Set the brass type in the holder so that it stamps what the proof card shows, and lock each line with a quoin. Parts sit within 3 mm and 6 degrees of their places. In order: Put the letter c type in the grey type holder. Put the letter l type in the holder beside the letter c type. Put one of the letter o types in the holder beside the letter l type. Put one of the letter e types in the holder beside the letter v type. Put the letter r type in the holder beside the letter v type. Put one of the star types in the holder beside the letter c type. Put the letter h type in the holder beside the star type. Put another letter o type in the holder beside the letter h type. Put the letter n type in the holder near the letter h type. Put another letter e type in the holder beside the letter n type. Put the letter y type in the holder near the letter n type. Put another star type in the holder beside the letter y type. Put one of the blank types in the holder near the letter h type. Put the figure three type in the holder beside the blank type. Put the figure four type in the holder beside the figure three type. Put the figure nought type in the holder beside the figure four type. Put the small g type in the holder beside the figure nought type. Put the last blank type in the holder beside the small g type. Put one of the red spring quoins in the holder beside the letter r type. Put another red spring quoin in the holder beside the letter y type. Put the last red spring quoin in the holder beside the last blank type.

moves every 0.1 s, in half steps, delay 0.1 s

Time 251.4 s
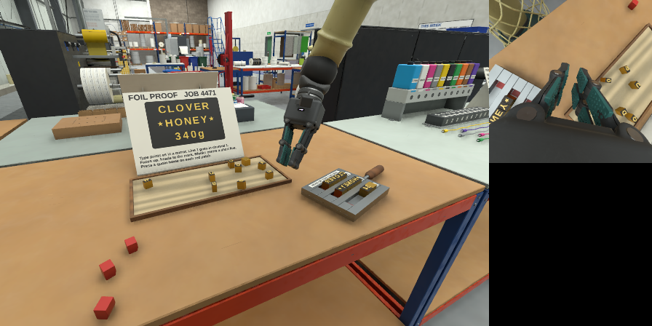C525 R526557380468584456418499558017e581401366

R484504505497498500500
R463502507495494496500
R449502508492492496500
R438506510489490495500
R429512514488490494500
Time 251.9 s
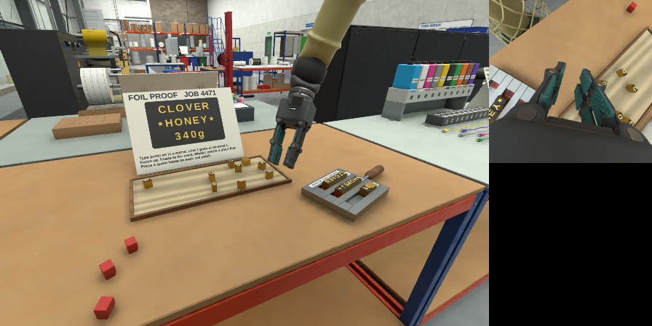C525 R520558381471583452416503555028e574403368

R422518519487488492500
R423524516487488492500
R428528513486490495500
R439528512489492495500
R454524511492494496500
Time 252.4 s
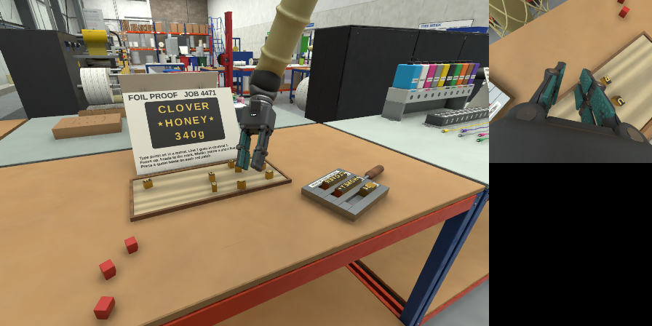C525 R500563385483578439412515544028e551416372

R470516507494496499500
hold
hold
hold
hold
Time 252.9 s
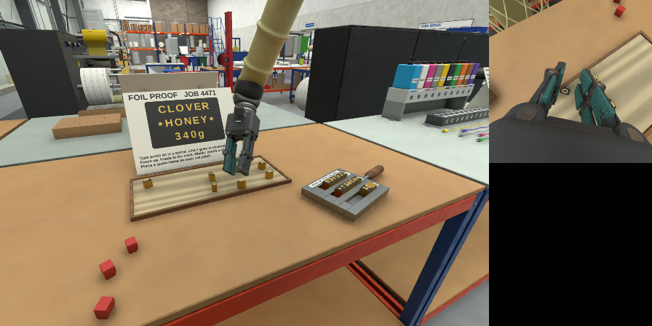C525 R493567387486575435410518540028e545423374

R500502500
R504506499502502499500
R506510498502504499500
R503510498
R503510498
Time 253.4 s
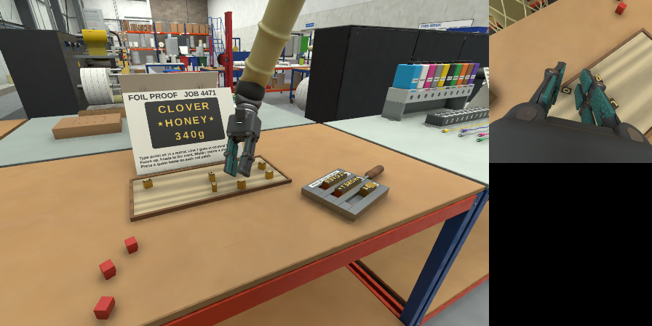C525 R494568387485576436411518542028e545423375

R500508497
R500508497
R500508497
R500510497
R500512497
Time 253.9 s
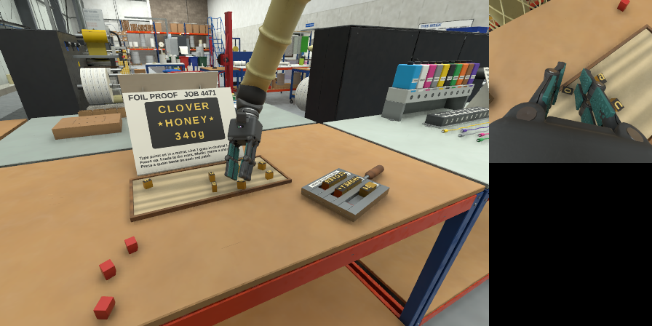C525 R495571386485575436411518542028e545425376

R500512497
R500508497
hold
R502500499
hold
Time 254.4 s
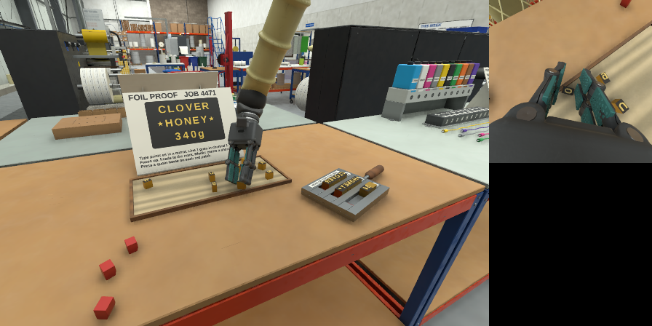C525 R495573386485576436411518542028e544426376

hold
R497502500
hold
R497502500
hold
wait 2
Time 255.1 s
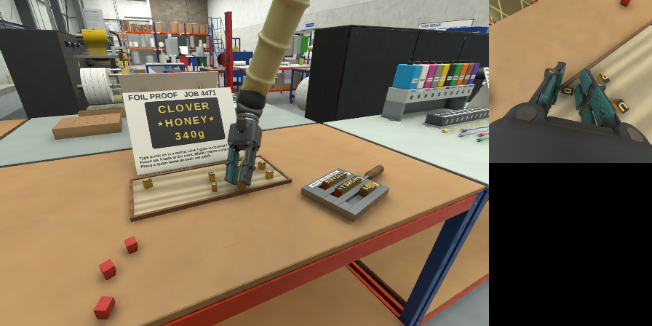C525 R495574386485576436411518542028e544427376

R500498500500500500488
hold
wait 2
R499500498
R499500498500500500494
hold
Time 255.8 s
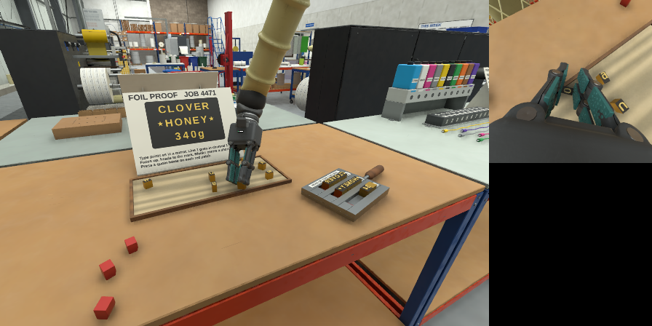C525 R495573386485576436411518542020e544427376

hold
R500496500
R500490500
R499480498
R500474497
R500472500
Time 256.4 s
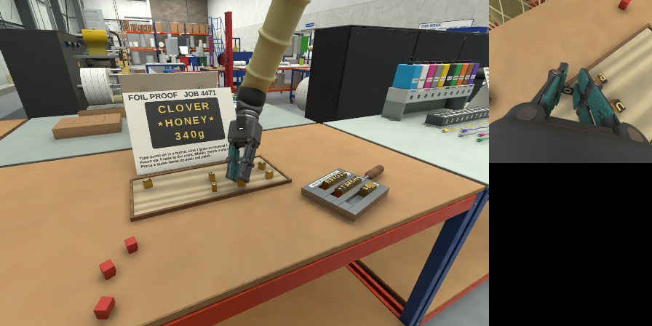C525 R495570386485576436411518542020e545424375

R502472499
R509472496500502500500
R520472493501504502500
R531478492503506500500
R541486492503506500500
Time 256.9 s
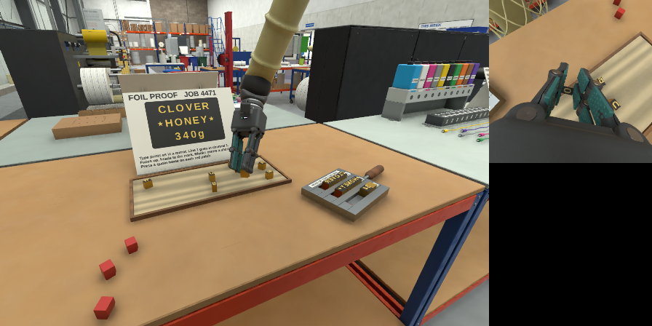C525 R498563385483576437412517544020e548418373

R553490491503508500500
R562492490506510501500
R571492486506510501500
R577492484506512501500
R583496484507512503500
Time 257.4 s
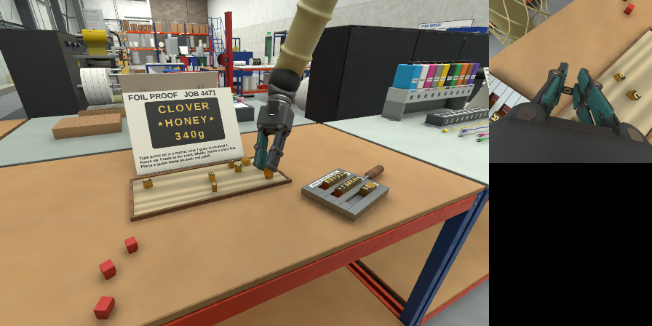C525 R516561382476579443417514554020e566409371

R585498485507512503500
R589498483506514501500
R589498483506514501500
R586500482507514503500
R583500482508514501500
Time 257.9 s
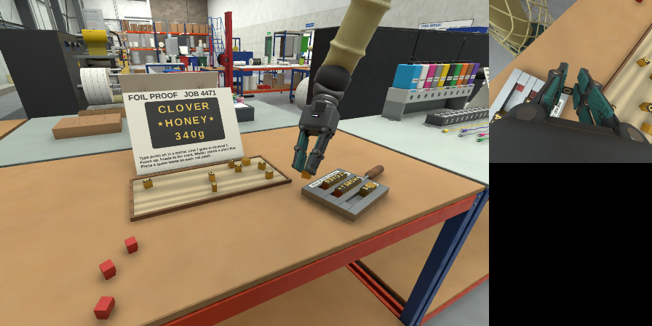C525 R540561378466581452425507566020e589403368

R581502483507512500500
R577502484506510501500
R569504487506510501500
R563504489504510499500
R556504489504510499500
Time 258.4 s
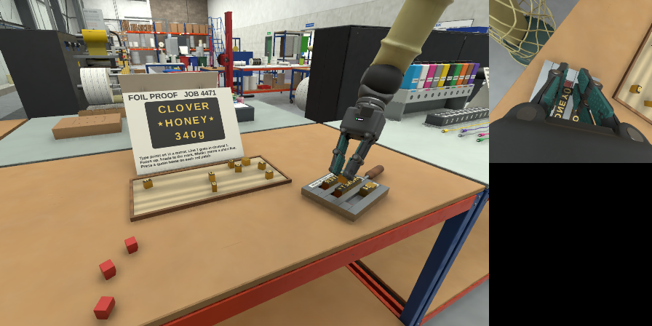C525 R561562374460583461433502574020e608401364

R547506490503508500500
R536506491503506500500
R524508495
R510514497
R502520499
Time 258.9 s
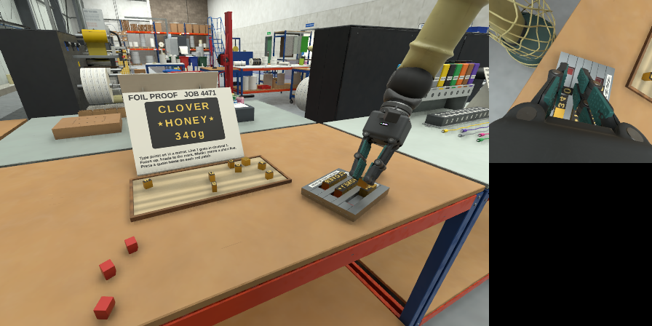C525 R570564372458584465436500577020e617402362

R499518498
R500512500
R500506500
hold
hold
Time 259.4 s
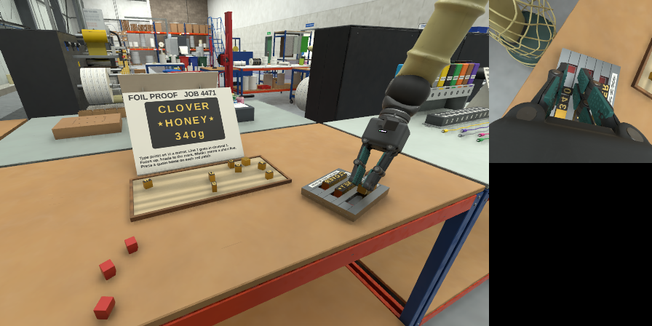C525 R570568372458584465436500577020e618405365

hold
R500500500502502499500
R500504500503502498500
R500508503505500494500
R500508503505500494500
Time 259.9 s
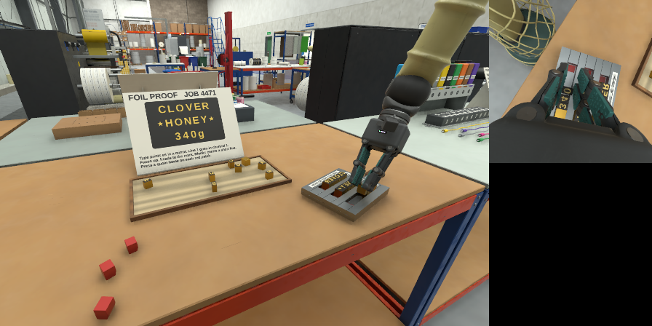C525 R570569373460585467437500577020e616404365

R498508501
R499506498
R502506499
R500506500
R500506500
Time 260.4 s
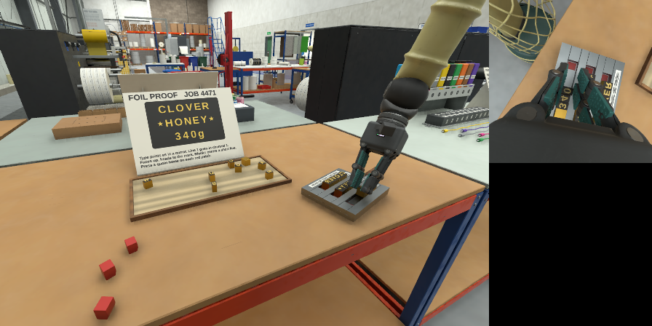C525 R570571373461586468437500578020e616406366

R501506502
R501504502
hold
R500502500
hold
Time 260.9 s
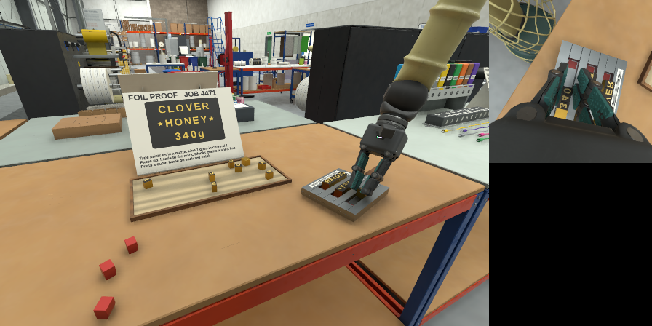C525 R570572373461586468437500578020e616407367

hold
hold
R499500498
R499502498
hold
hold
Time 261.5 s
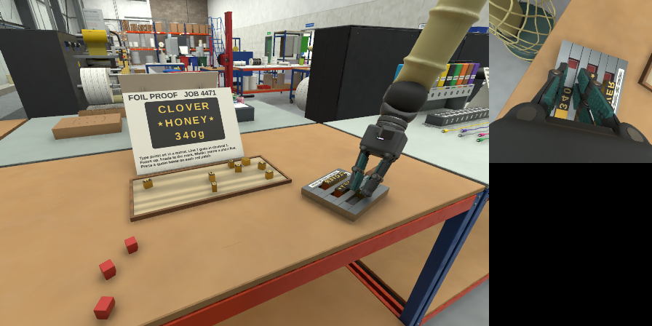C525 R570572373461586468437500578020e616407367

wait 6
R500500500500500500514
R500500500500500500508
hold
R499500498
R499496498498500501500
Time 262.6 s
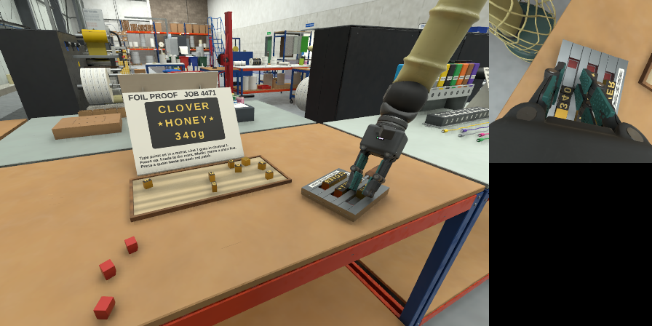C525 R570572373461586468437500578028e616407367

R500490500495500506500
R501478502496500508500
R502464499498500504500
R499466498
R496482498
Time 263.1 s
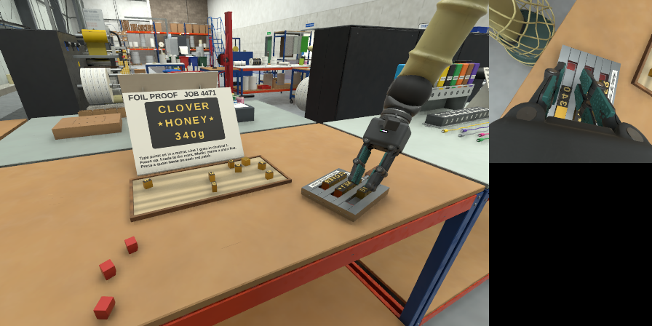C525 R571566373458584466437500578028e618403363

hold
hold
hold
hold
hold
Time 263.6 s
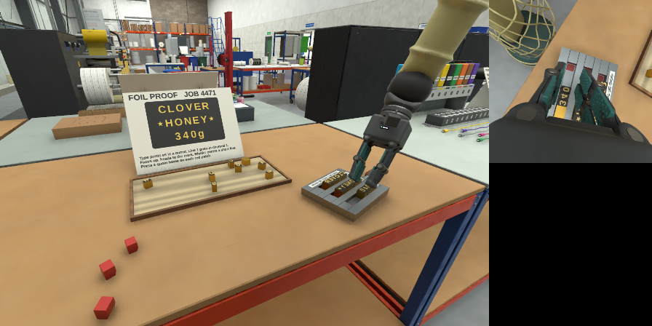C525 R571566373458584466437500578028e618403363

R499498498
R499498498
hold
hold
R478492501500504500500
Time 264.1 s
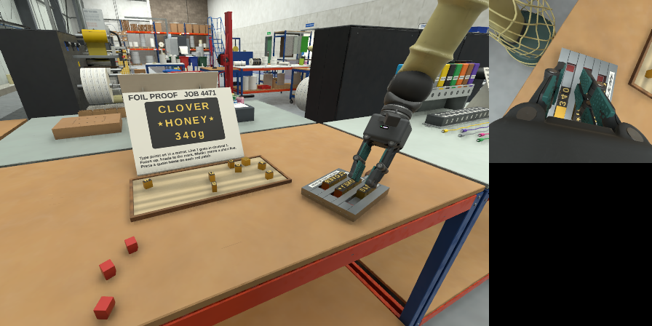C525 R570566373458584466437500578028e618403363

R455484503500506500500
R442482505500508500500
R434484508500510500500
R425484510500510500500
R418486510500512500500
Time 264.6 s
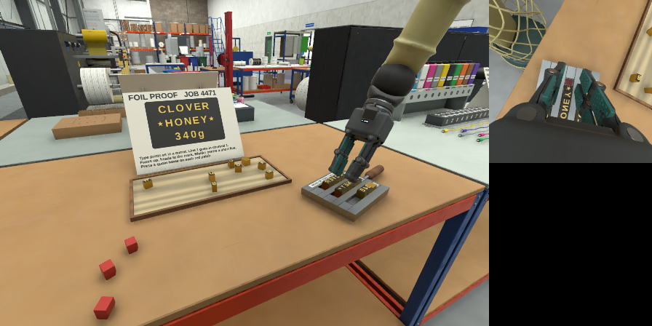C525 R557562374456584469442500582028e612401363

R412488512501514502500
R408488513501514502500
R408490513501514502500
R406492514501514502500
R403494516500514503500
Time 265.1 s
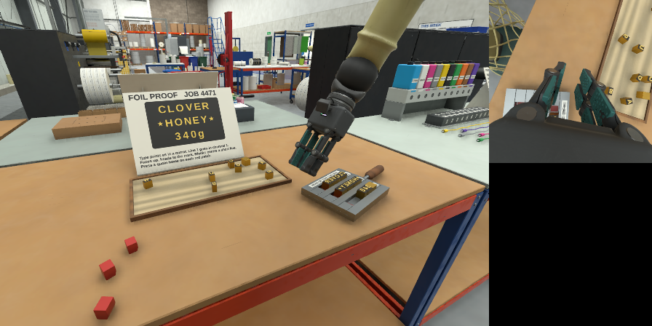C525 R530559378452584475454500589028e598400365

R400496516500514503500
R401500513501514502500
R402504512501516502500
R405506509500516500500
R410504509501514502500
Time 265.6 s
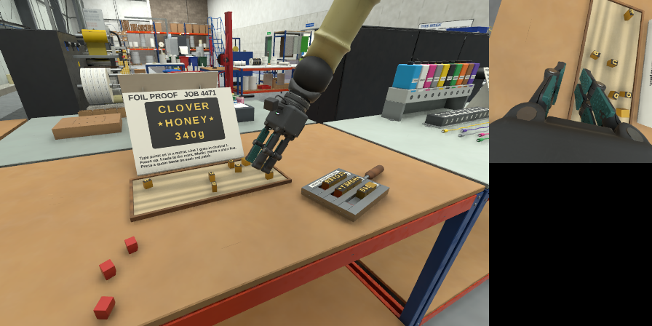C525 R503560382449584481466501594028e582404369

R413506509501512502500
R419510512501512502500
R427512511501512502500
R434514511501512502500
R441514511501510502500
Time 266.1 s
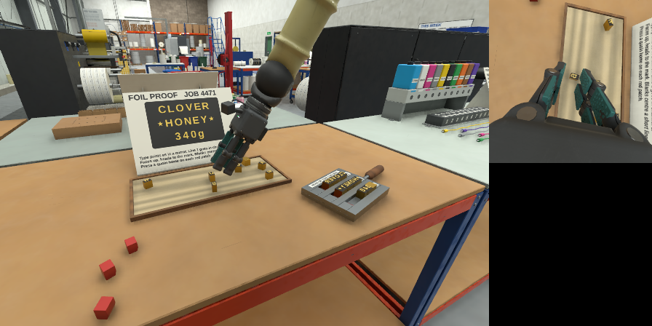C525 R482563384447584487477500597028e569410372

R449514508501508502500
R471514504
R491512501
R500510500
R503508500
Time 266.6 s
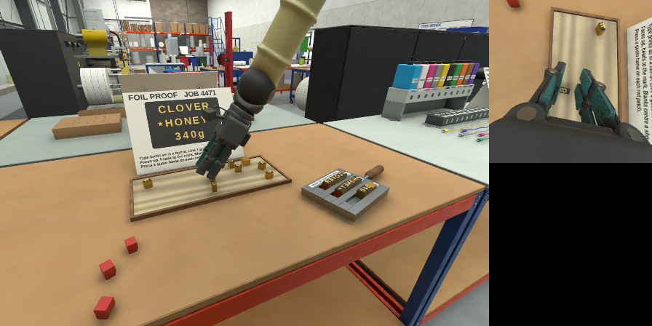C525 R475566385446584489480500598028e565415375

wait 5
R500500500
hold
R500500500
hold
R500500500
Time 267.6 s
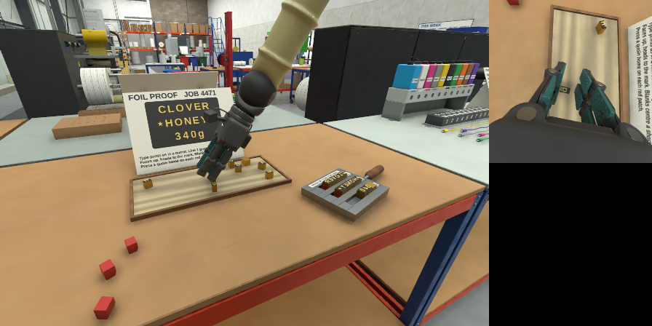C525 R475567385446584489480500598028e566415376

hold
R500504500
R502512499
R500520497500498500500
R499526498
R497526500
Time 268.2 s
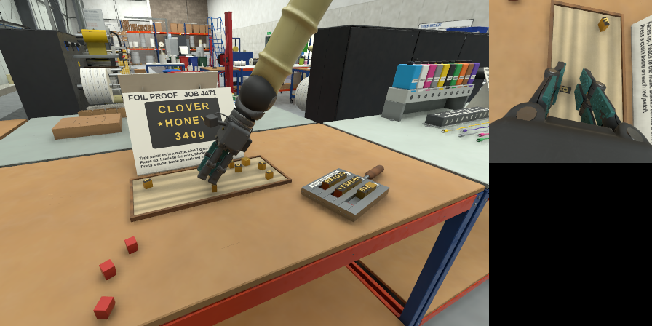C525 R475570385446584489479500598028e566418377

R499520498
R500514497
hold
R500502500
hold
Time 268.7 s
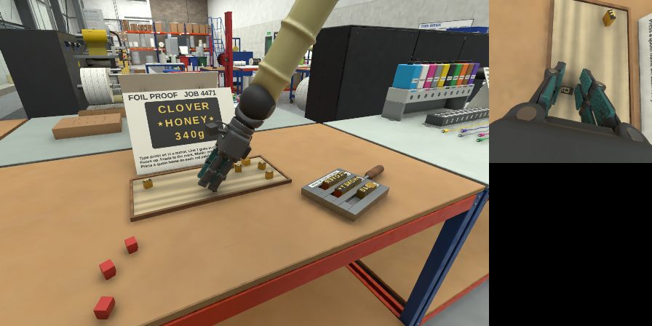C525 R475574385446584489479500598028e567423381

hold
hold
R499498498500500500488
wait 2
R500500500
hold
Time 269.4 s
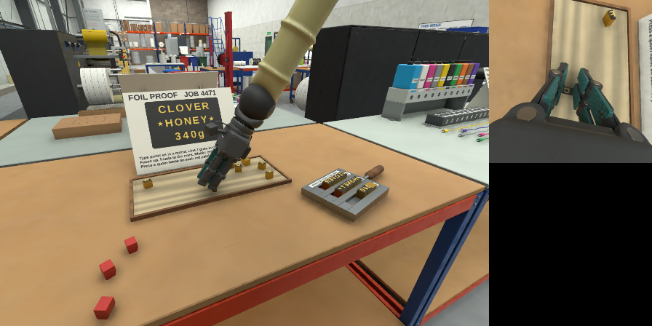C525 R475574385446584489479500598020e567423380

R500500500500500500494
hold
hold
R500496500
R500490500
R499482498
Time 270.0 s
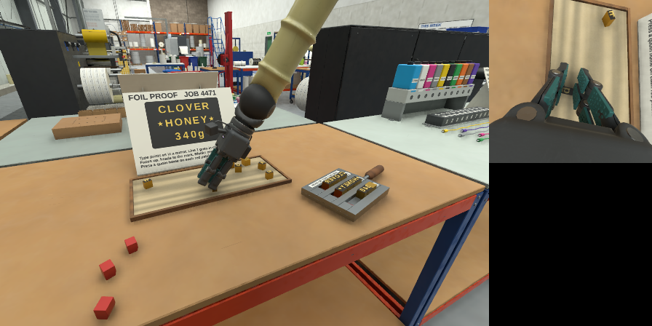C525 R475573385446584489479500598020e567422380

R499476498
R500472500
R502470499
R510470497499498498500
R522474496499496498500
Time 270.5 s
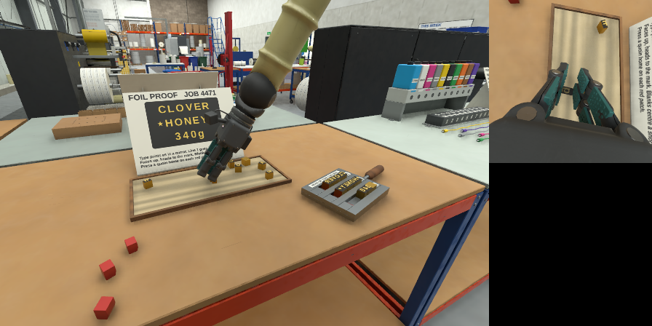C525 R476566385447584488479500598020e566414375

R534480493500494500500
R545488490500494500500
R557492490500492500500
R566494489500490500500
R574492486500488500500
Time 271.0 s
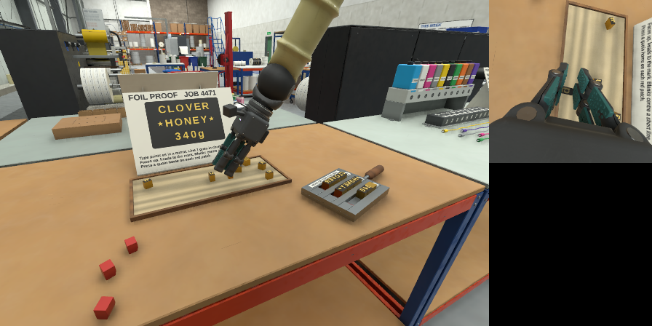C525 R490563383447584485472499596020e576409373

R581492483499488498500
R587492484499486498500
R590494484499486498500
R593498482499486498500
R596500482502484499500
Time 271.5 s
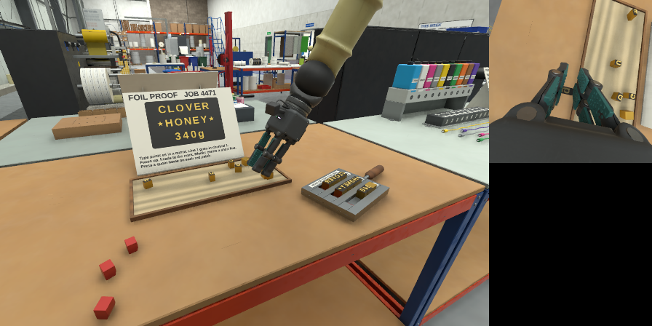C525 R511561379449584479462500592020e588405370

R598500481502484499500
R599500483499484498500
R597500484499484498500
R593502485499486498500
R590502484499486498500
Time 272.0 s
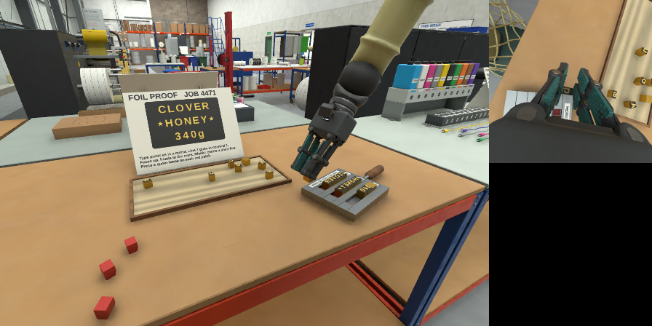C525 R540561374452583472448499586020e606402365

R588502485500486497500
R579504487500488497500
R569506489499488498500
R559506492499490498500
R550504494500492497500
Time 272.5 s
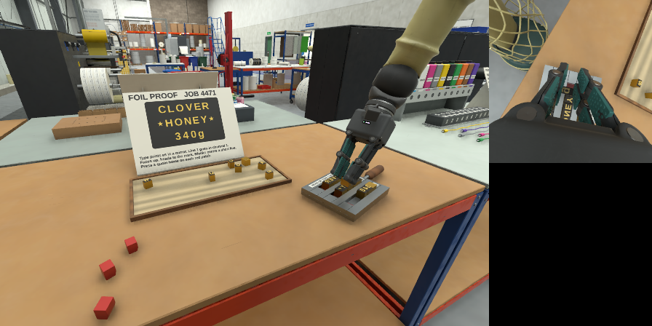C525 R561562371456583467439500580020e615401362

R538506495500494497500
R526510496500496500500
R513516498
R503520500
R498518501
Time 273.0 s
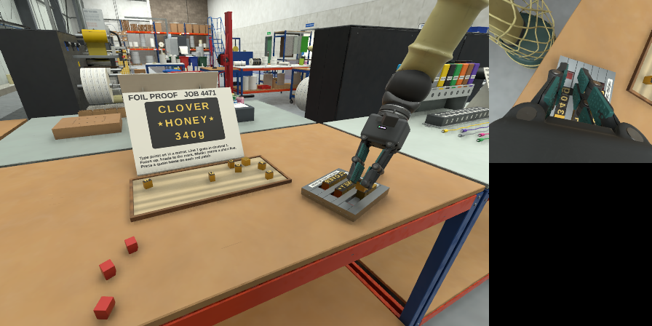C525 R567566370457584466437500577020e617403363

R498512501
hold
R500500497
hold
hold
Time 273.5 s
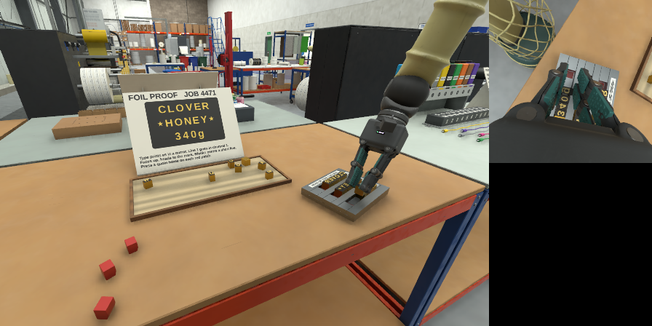C525 R567568370457584466437500578020e618405365

R500500500
R500504500
R500508500
R500510500
R498508501
R498506501
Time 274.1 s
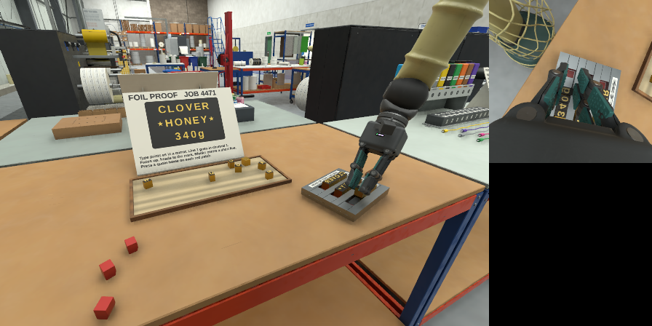C525 R567570370457584466437500578020e618407366

R499506498
R499506498
R500506500
R501504502
R501502502
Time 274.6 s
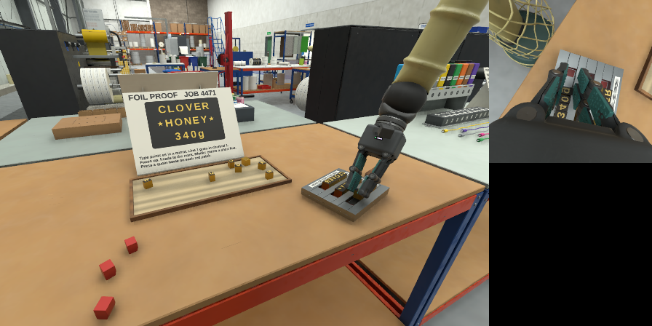C525 R567572371457584466437500578020e618408367

R501502502
R502502499
hold
hold
hold
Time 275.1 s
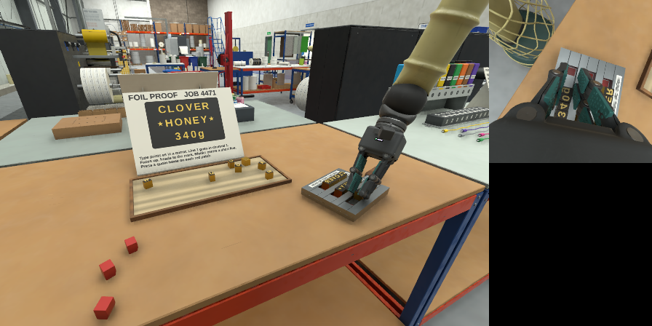C525 R568572371457584466437500578020e619409368

R499500498500500500514
R499500498500500500508
hold
hold
R499496498
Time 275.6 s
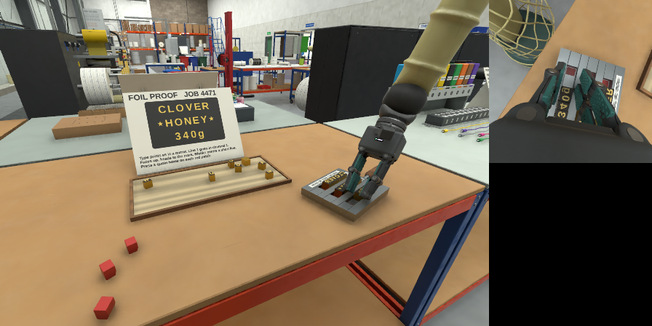C525 R568572371457584466437500578028e619409368

R499490498
R499480498
R499466498
R499466498
hold
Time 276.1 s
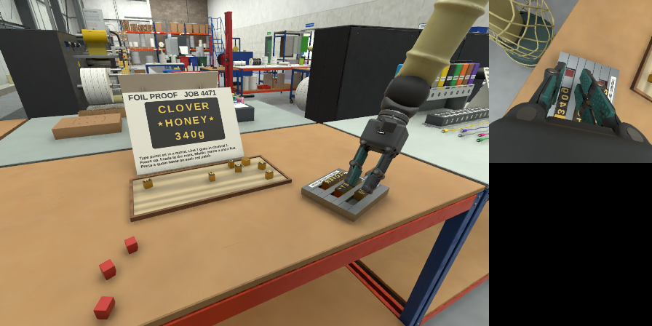C525 R568566370457584466437499578028e618403363

hold
hold
hold
R486492508500492500500
R473486517500484500500
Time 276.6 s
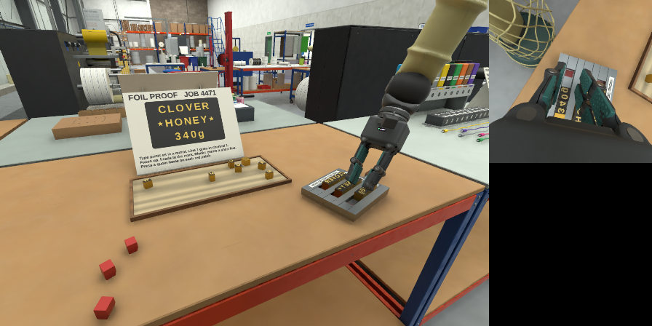C525 R567565371458584465435499576028e616403364

R464486526500480497500
R461488531502478499500
R458488531500474500500
R456488532500472500500
R450488536500472500500
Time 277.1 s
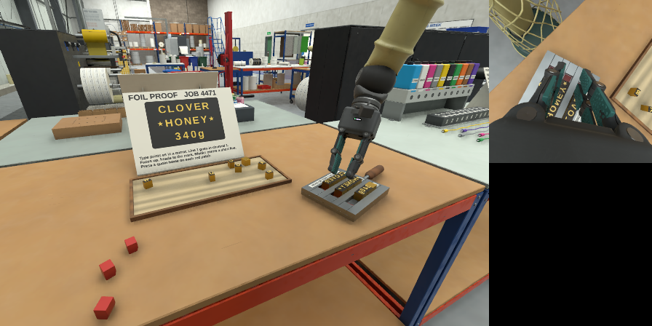C525 R556562379468584456420500560028e599402366

R448488538500470500500
R447490539500468500500
R443492541501466502500
R443496544501466502500
R441496545500466500500
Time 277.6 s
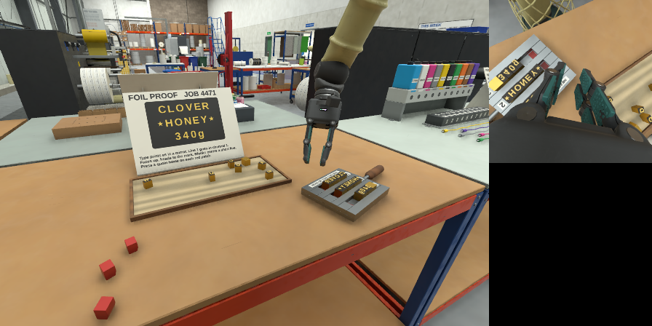C525 R541560391483584449405500532028e580406370

R441496545500464500500
R441498545500464500500
R444502546500466500500
R444504546501466502500
R446504544501466502500
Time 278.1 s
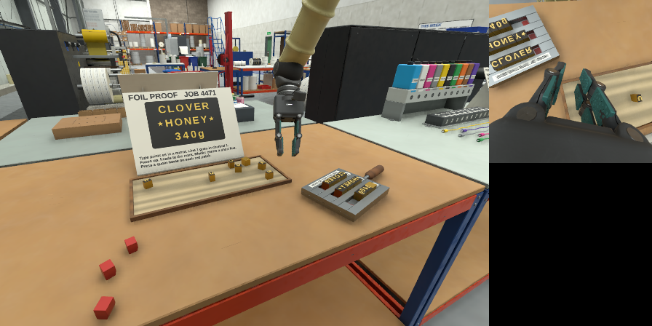C525 R527559402499584445400500502028e565412373

R447506543500466500500
R451508541500468500500
R449508539501468502500
R454508538503470500500
R457508536502472499500
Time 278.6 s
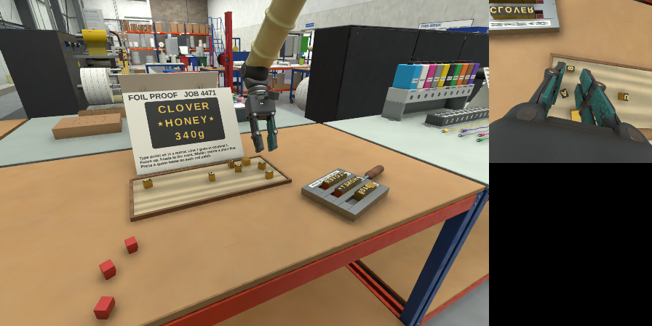C525 R512562415517584448405500468028e547425376

R460510534500474500500
R462510533500476500500
R467512529500480500500
R472514523501484502500
R482514513503490500500
